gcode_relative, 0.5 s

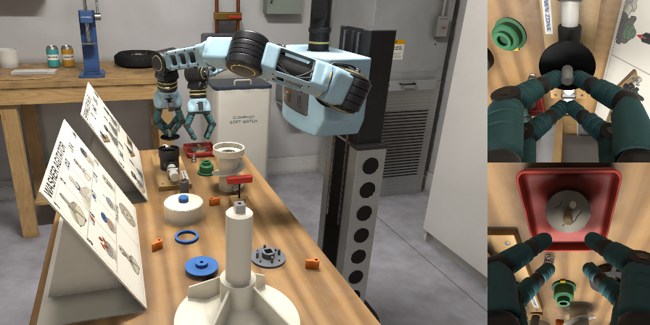R 365 -267 73, 0 21 -98, -100 0 0, 32, tips 18 -24 131, 19 24 131, -19 23 131, -19 -24 131. L 494 -104 157, -1 -20 -98, 100 0 -1, 5, tips 19 9 130, 19 -12 130, -19 -7 130, -19 4 130. Base. Camera 636 1230 568, -26 -89 -37, -96 27 2

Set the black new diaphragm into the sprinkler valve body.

T1 G91 G1 X0.0 Y0.0 Z0.0 A0.0 B0.0 C0.0 S32.4
T2 G91 G1 X1.2 Y-23.5 Z-15.0 A0.0 B0.0 C0.0 S0.0
